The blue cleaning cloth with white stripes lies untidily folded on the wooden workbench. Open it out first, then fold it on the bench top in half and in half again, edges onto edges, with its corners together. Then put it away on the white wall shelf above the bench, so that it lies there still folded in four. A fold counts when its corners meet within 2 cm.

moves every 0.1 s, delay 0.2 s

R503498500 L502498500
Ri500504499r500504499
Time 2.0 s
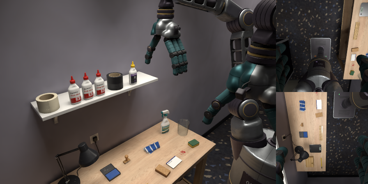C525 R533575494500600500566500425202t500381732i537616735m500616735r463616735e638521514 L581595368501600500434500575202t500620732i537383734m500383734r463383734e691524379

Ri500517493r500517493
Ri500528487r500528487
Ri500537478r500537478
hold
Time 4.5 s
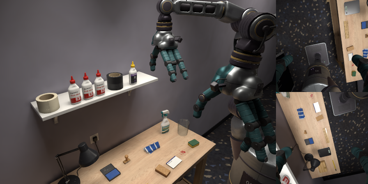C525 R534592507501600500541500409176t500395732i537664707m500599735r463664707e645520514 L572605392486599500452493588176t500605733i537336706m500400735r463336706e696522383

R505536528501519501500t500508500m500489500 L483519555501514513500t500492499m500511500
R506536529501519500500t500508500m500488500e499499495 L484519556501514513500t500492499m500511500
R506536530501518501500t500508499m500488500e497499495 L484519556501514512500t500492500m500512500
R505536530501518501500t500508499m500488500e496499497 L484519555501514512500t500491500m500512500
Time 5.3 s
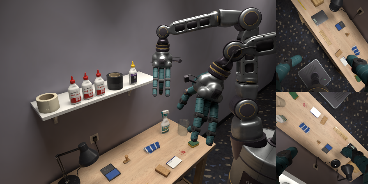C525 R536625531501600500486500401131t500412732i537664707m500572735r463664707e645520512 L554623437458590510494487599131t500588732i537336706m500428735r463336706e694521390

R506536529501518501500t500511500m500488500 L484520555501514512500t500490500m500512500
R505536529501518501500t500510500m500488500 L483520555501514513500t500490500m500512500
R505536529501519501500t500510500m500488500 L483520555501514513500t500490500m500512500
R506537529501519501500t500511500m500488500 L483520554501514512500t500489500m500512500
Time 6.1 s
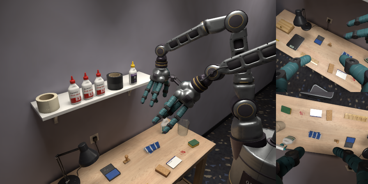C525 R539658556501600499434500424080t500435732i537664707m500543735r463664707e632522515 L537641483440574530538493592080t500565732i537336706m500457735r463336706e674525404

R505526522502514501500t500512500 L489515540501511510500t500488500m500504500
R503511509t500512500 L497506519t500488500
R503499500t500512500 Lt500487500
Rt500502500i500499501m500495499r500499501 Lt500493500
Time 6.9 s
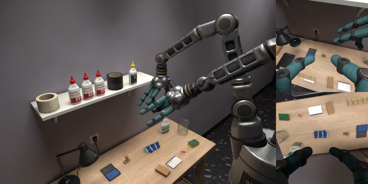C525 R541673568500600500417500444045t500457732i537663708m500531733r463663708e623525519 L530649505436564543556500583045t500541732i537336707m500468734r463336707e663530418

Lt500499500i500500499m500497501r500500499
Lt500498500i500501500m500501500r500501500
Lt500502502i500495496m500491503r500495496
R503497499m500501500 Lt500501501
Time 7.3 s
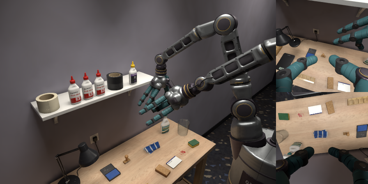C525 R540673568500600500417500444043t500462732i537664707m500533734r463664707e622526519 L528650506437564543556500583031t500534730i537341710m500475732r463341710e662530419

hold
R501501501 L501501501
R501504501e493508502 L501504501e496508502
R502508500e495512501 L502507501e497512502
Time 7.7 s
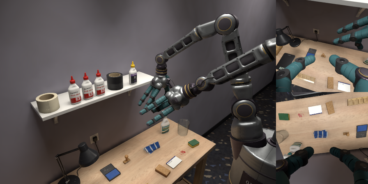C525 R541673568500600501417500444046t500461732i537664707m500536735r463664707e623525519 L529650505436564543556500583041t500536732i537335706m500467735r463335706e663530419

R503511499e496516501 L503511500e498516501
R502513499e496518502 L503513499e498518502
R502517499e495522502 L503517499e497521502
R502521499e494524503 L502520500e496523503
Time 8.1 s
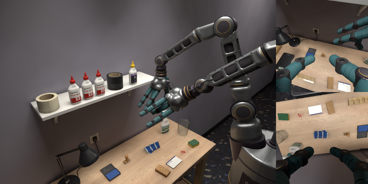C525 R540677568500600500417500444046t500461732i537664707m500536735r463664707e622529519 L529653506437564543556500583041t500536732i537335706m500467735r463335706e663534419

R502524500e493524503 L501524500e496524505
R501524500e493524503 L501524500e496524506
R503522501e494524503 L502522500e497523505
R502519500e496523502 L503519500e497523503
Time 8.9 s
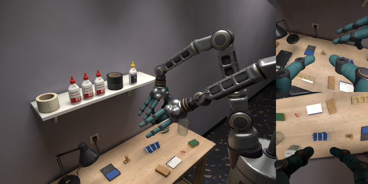C525 R540696568500600500417500444046t500461732i537664707m500536735r463664707e621547519 L529672506436564543556500583041t500536732i537335706m500467735r463335706e662551420

R501518500e496523502 L501518500e497522501
R502518500e496523502 L502519500e497523502
R503519500e495523502 L503519500e497523502
R502518500e495523502 L503518500e497523502
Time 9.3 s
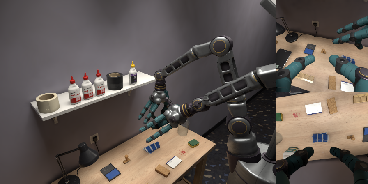C525 R540705568500600500417500444046t500461732i537664707m500536735r463664707e621556519 L529681506436564543556500583041t500536732i537335706m500467735r463335706e662560420

R502520499e495523502 L502519500e497523503
R502520500e495523502 L502520500e496523502
R502520500e495523502 L502520500e497523502
R501518500e496523502 L502518499e497523501
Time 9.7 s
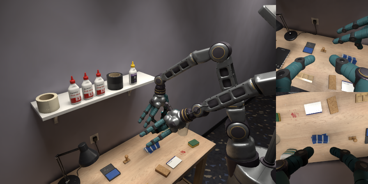C525 R540713568500600500417500444046t500461732i537664707m500536735r463664707e621564519 L529690506436564543556500583041t500536732i537335706m500467735r463335706e662569420

R502518499e496523502 L502518499e497523501
R502517499e496523502 L502518500e497523501
R502519500e495523502 L502520500e497523503
R502520500e495523502 L502520500e497523503
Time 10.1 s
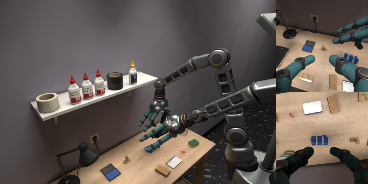C525 R540722568500600500417500444046t500461732i537664707m500536735r463664707e621573519 L529699506436564543556500583041t500536732i537335706m500467735r463335706e662578420

R502519500e495523502 L502519500e497523502
R502519500e495523502 L502519500e497523502
R502518500e496523502 L502518499e497523502
R502520500e495523502 L502519500e497523502
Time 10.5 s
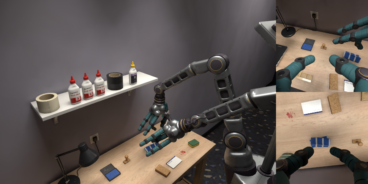C525 R540731568500600500417500444046t500461732i537664707m500536735r463664707e621582519 L529708506436564543556500583041t500536732i537335706m500467735r463335706e662586420

R501518499e496523502 L502518500e497523501
R502518500e496523502 L501519500e497523501
R501519499e496523502 L502520500e497523502
R502520500e495523502 L502520500e497523502
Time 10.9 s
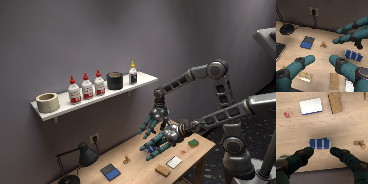C525 R541740568500600501417500444046t500461732i537664707m500536735r463664707e621591519 L529717506436564543556500583041t500536732i537335706m500467735r463335706e662595420

R501520499e495523502 L502519500e497523502
R502519500e496523502 L501518500e497523502
R502519500e496523502 L502519499e497523502
R502519500e496523502 L502519500e497523501
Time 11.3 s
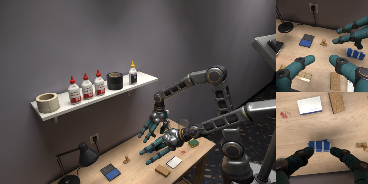C525 R540749568500600500417500444046t500461732i537664707m500536735r463664707e621600519 L529725506436564543556500583041t500536732i537335706m500467735r463335706e662604420

R502519500e496523502 L502519500e497523502
R502518500e496523502 L502518500e497523501
R501516500e497522501 L502516500e498522499
R501512500e499521501 L502512500e498521497
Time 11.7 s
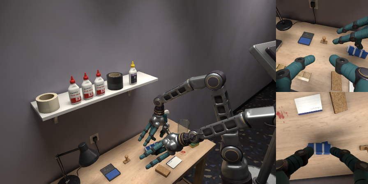C525 R541758568500600500417500444046t500461732i537664707m500536735r463664707e621609519 L529734506436564543556500583041t500536732i537335706m500467735r463335706e662613420

R502508499e498516501 L501508500e498516498
R502504499e496510502 L501504500e497510500
R502501501 L501501499
hold
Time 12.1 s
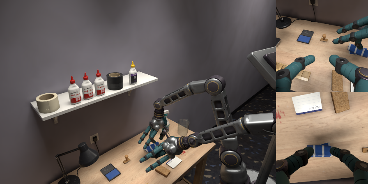C525 R540764568500600500417500444046t500461732i537664707m500536735r463664707e622616519 L529741506436564543556500583041t500536732i537335706m500467735r463335706e663621419

hold
hold
L502499500
R500500501
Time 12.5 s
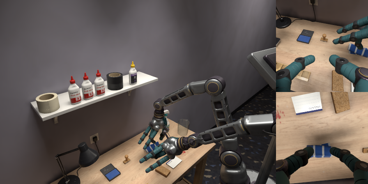C525 R540764568500600500417500444046t500461732i537664707m500536735r463664707e622617519 L529741506436564543556500583041t500536732i537335706m500467735r463335706e662621419

R488505513
R474511527
R465515536
R464516538
R465514537 L502498500
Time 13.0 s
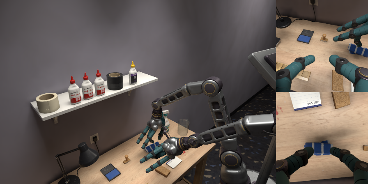C525 R535767573500600500417500444046t500461732i537664707m500536735r463664707e615620522 L529741505436564543556500583041t500536732i537335706m500467735r463335706e662621419

R467513535501500501500
R479508523
hold
R501498500
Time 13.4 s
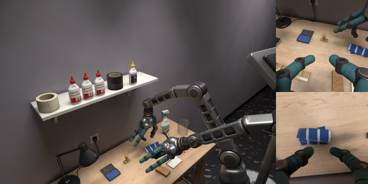C525 R520774588502600498417501444046t500461732i537664707m500536735r463664707e597632530 L529741506436564543556500583041t500536732i537335706m500467735r463335706e663621419

hold
hold
hold
R501498501
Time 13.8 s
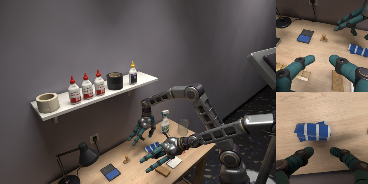C525 R518775591501600499417501444046t500461732i537664707m500536735r463664707e595633531 L529741506436564543556500583041t500536732i537335706m500467735r463335706e663621419

hold
R502496500
hold
hold
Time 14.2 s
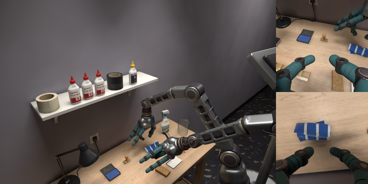C525 R517775591501600500417501444046t500461732i537664707m500536735r463664707e595633531 L529741506437564543556500583041t500536732i537335706m500467735r463335706e663621419

hold
R501515503
R501531506
R501541507
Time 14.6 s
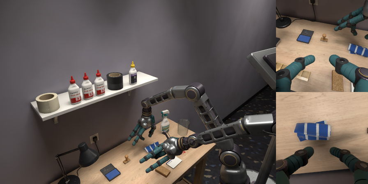C525 R517774591501600500417500444046t500461732i537664707m500536735r463664707e596633531 L529741506436564543556500583041t500536732i537335706m500467735r463335706e663621419

R500538506
R503532503
R506525498
R509515493
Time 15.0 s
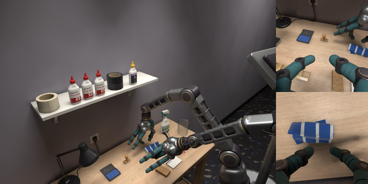C525 R517790593501600499417501444046t500461732i537664707m500536735r463664707e589640534 L529741506436564543556500583041t500536732i537335706m500467735r463335706e663621419

R509508489
R507506492
R504509495
R503507499
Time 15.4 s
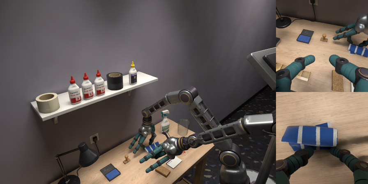C525 R520798591501600500417500444046t500461732i537664707m500536735r463664707e587641535 L529741506436564543556500583041t500536732i537335706m500467735r463335706e663621419

hold
hold
hold
hold
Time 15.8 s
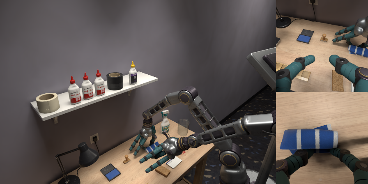C525 R520801590501600500417501444046t500461732i537664707m500536735r463664707e587642535 L529741506437564543556500583041t500536732i537335706m500467735r463335706e663621419

hold
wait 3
R502500499
R502501499
R501501500
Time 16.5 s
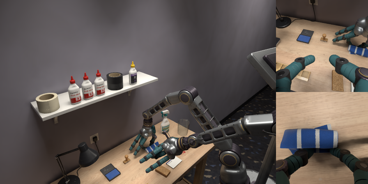C525 R520801590501600500417500444046t500461732i537664707m500536735r463664707e587642535 L529741506436564543556500583041t500536732i537335706m500467735r463335706e663621419

Rt500501500
hold
hold
Rt500502500m500499500
Rt500505500m500495500
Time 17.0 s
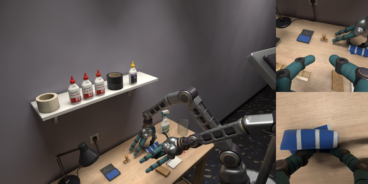C525 R520802590501600500417500444045t500462732i537664707m500535734r463664707e586642535 L529741506436564543556500583041t500536732i537335706m500467735r463335706e663621419

Rt500505500
Rt500505500m500495500
Rt500505500m500495500
Rt500505500
Rt500505500m500495500
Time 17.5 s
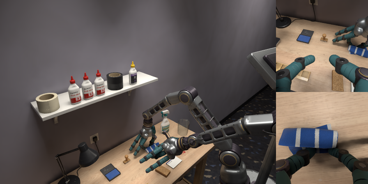C525 R520802590500600500417500444035t500467732i537664707m500530734r463664707e586642535 L529741506436564543556500583041t500536732i537335706m500467735r463335706e663621419

Rt500505500m500496500
Rt500505500m500496500
Rt500505500m500496500
Rt500505500m500496500
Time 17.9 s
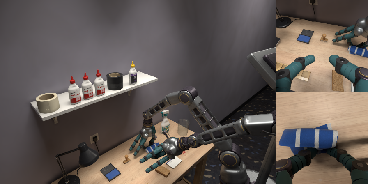C525 R520802590501600500417500444025t500472732i537664707m500526734r463664707e586642535 L529741506436564543556500583041t500536732i537335706m500467735r463335706e663621419

Rt500505500m500496500
Rt500505500m500496500
Rt500505500m500496500
Rt500505500m500496500
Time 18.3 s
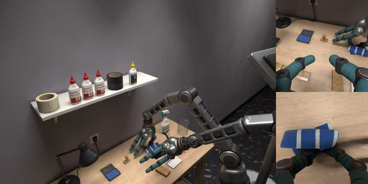C525 R520802590501600500417500444016t500477732i537664707m500521734r463664707e586642535 L529741506436564543556500583041t500536732i537335706m500467735r463335706e663621419

Rt500505500m500496500
Rt500505500m500496500
Rt500505500m500496500
Rt500505500m500495500
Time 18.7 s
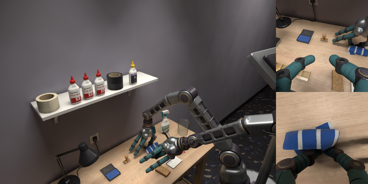C525 R520802590501600500417500444007t500482732i537664707m500517734r463664707e586642535 L529741506436564543556500583041t500536732i537335706m500467735r463335706e663621419

Rt500505500m500495500
Rt500506500m500495500
Rt500501499m500498499
Rt500505498i500499501m500493498r500499501
Rt500508497i500495504m500489496r500495504
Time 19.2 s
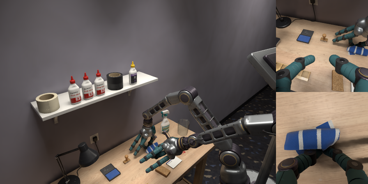C525 R520802590501600500417500444000t500486733i537664707m500515736r463664707e586642535 L529741506436564543556500583041t500536732i537335706m500467735r463335706e663621419

Rt500510496i500489509m500486494r500489509
Ri500490509r500490509
Ri500490508r500490508
Ri500490507m500486495r500490507
Ri500490507r500490507
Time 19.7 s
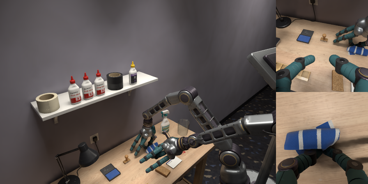C525 R520802590501600500417500444000t500486733i537656714m500514735r463656714e586642535 L529741506436564543556500583041t500536732i537335706m500467735r463335706e663621419

Ri500489507r500489507
R501492500i500489507r500489507 L502500500500503500500
R501483501i500489506r500489506 L503502501501508500500
R500476501i500491505r500491505 L502502500501510501500
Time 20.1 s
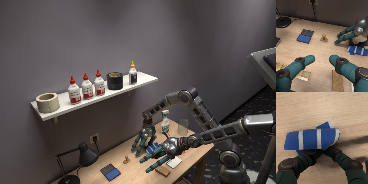C525 R520802590501600500417501444000t500486733i537644722m500515735r463644722e586642535 L529741506436564543556500583041t500536732i537335706m500467735r463335706e663621419

R501474500i500493503r500493503 L502501499502511501500
R502474501i500493503r500493503 L504501502502511500500
R502474501 L503502501502511500500
R505469500499499500500i500494502r500494502 L503502502502512500500
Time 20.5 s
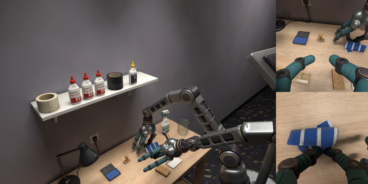C525 R520794590500600500417500444000t500486733i537632729m500514735r463632729e590639534 L530743507441563550565500576041t500536732i537336706m500467735r463335706e655625405

R509461499499497500500 L503503502503513500500
R513453497500495500500i500497501r500497501 L502502501504514500500
R515447496500495500500 L503503501504516500500
R517444495499494500500 L502503501504517500500
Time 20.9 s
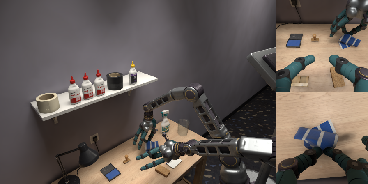C525 R522782591500600500418500442000t500486733i537624732m500514735r463624732e596633531 L531744508450563559576500565041t500536732i537335706m500467735r463335706e644636385

R519443492499495499500 L502503502504517500500
R520444489499497499500 L502503503504517500500
R521445486 L502504503504516500500
R521446484499500499500 L502504503504516500500
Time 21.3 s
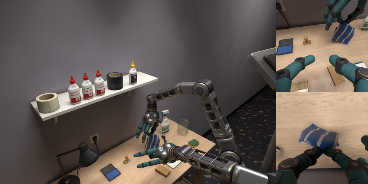C525 R528759588499600500424500435000t500486733i537624732m500514735r463624732e609624525 L532746509464561570589499546041t500536732i537335706m500467735r463335706e629662362

R521446482 L503505504504516500500
R521446481 L502505504504516500500
R521447481 L502505505503516500500
R521448482498499498500 L502504505503516500500
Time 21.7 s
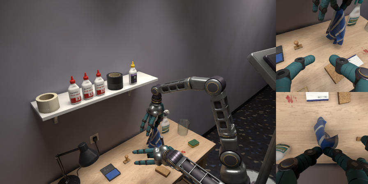C525 R536737582499600501424500434000t500486733i537624732m500514735r463624732e625616518 L533747510481558579597499524041t500536732i537336706m500467735r463335706e619688355

R520452484498497498500e516495489 L503504506503515500500e481542520
R516460486499493498500 L503505506502515501500e482536524
R511476490499484498500 L502505506502515501500
R505489495499477498500 L502505508502515500500
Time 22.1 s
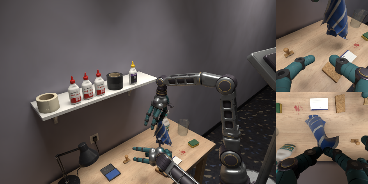C525 R544716574499600501426500433000t500486733i537624732m500514735r463624732e638612512 L533749512500555583600499501041t500536732i537336706m500467735r463335706e611707359

R503495498499474498500 L504510513503513499500
R504496498499473499500 L506514518504511499500
R505494496499473499500 L507519523506509499500
R505494496500474500500 L506519526507507498500
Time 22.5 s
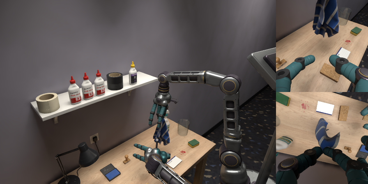C525 R547709572500600501449501414000t500486733i537624732m500514735r463624732e642611511 L534752515518552583598500479041t500536732i537335706m500467735r463335706e604717371

R504494496500475500500 L506521528507506498500
R504495497500478500500 L505518524506505498500
R503496499500487500500 L503511515
hold
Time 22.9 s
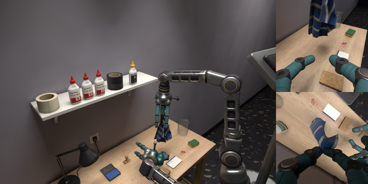C525 R548708570500600500486500401000t500486733i537624732m500514735r463624732e645611512 L537760525530543585594500466041t500536732i537336706m500467735r463335706e600729385

hold
hold
R502498500 L502498500500500500500
hold
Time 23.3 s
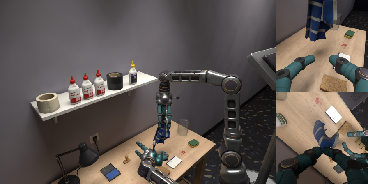C525 R548707570500600500498500400000t500486733i537624732m500514735r463624732e645611512 L537763529533540585593500464041t500536732i537336706m500467735r463335706e599732389

R502498501
R503498500
hold
hold
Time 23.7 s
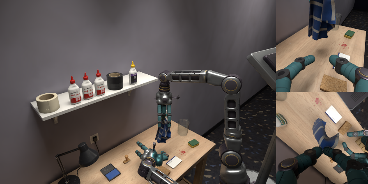C525 R548707570500600500498500400000t500486733i537624732m500514735r463624732e645612512 L537763529533540585593500464041t500536732i537336706m500467735r463335706e599732389

hold
hold
hold
hold
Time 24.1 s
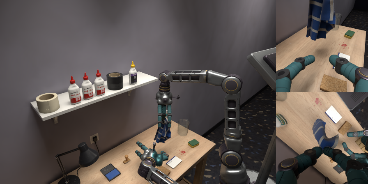C525 R549707570500600500498500400000t500486733i537624732m500514735r463624732e645611512 L537763529533540585593500464041t500536732i537336706m500467735r463335706e599732389

hold
hold
hold
hold
